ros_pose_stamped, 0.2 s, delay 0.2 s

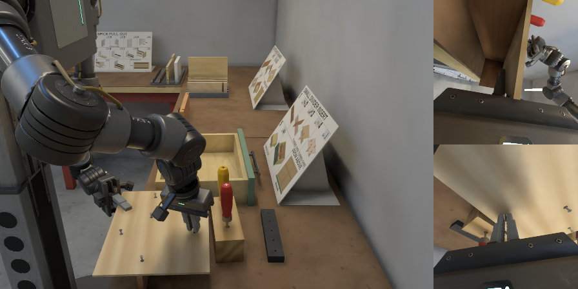R 461 -274 914, 10 25 -96, -94 35 -1, 6. L 272 -172 888, 68 -73 0, 0 0 100, 5. Base. Camera 530 -995 1469, -1 91 -42, 100 2 0
right_pose: {position: {x: 0.4613, y: -0.2744, z: 0.9138}, orientation: {x: -0.564, y: 0.814, z: 0.074, w: 0.113}}
right_gripper: {position: 0.0064}
left_pose: {position: {x: 0.2716, y: -0.1722, z: 0.8875}, orientation: {x: 0.658, y: 0.258, z: 0.258, w: 0.658}}
left_gripper: {position: 0.0048}
base: {forward: 0.0000, left: 0.0000, turn_left: 0.000}

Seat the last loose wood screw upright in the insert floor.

right_pose: {position: {x: 0.4597, y: -0.2762, z: 0.9087}, orientation: {x: -0.564, y: 0.815, z: 0.074, w: 0.108}}
right_gripper: {position: 0.0046}
left_pose: {position: {x: 0.2717, y: -0.1722, z: 0.8875}, orientation: {x: 0.658, y: 0.258, z: 0.258, w: 0.658}}
left_gripper: {position: 0.0000}
